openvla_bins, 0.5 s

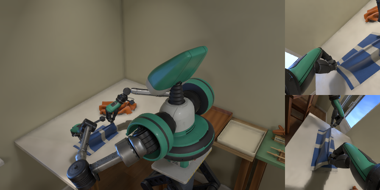R -202 172 1643, -12 89 44, -83 15 -54, 0, tips 14 42 125, 25 52 126, 5 47 126, -10 43 56, -22 42 51. L -359 251 1474, -12 78 61, 70 50 -51, 0, tips 15 -39 126, 24 -50 126, 8 -49 127, -10 -43 56, -22 -42 51. Base. Camera 1072, 0 -86 -51

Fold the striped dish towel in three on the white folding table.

120 135 139 128 128 128 0 128 128 128 128 128 128 128 128 128 128 128 128 128 128 128 116 135 142 128 128 128 0 128 128 128 128 128 128 128 128 128 128 128 128 128 128 128 128 128 128
